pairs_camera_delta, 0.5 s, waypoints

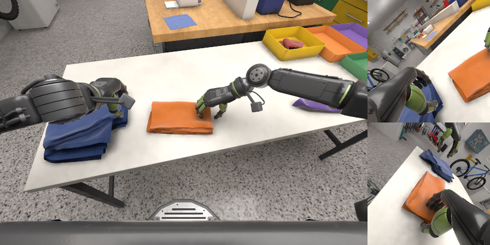R 98 -26 607, -13 57 81, -99 -11 -8, 43, tips 15 18 124, 21 76 125, 4 75 125, -12 76 122, -27 78 110. L -193 -54 486, 0 39 92, -1 92 -39, 46, tips 15 -17 124, 21 -77 126, 4 -77 125, -13 -78 121, -27 -79 110. Base. Head 0 55. Camera 509, 0 -57 -82

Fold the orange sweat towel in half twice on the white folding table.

R: position x=+0 y=+2 z=+3 rotation rx=+0.0 ry=+0.0 rz=-0.1 grip=+1 thumb thumb_x=+0 thumb_y=+1 thumb_z=+0 index index_x=+0 index_y=-1 index_z=+0 middle middle_x=+0 middle_y=+0 middle_z=+0 ring ring_x=+0 ring_y=-2 ring_z=+0 little little_x=+0 little_y=-3 little_z=+0 | L: position x=+0 y=+0 z=+0 grip=+1 thumb thumb_x=+0 thumb_y=+0 thumb_z=+0 index index_x=+0 index_y=+0 index_z=+0 middle middle_x=+0 middle_y=+0 middle_z=+0 ring ring_x=+0 ring_y=+0 ring_z=+0 little little_x=+0 little_y=+0 little_z=+0 | base forward=+0 left=+0 turn_left=+0.0
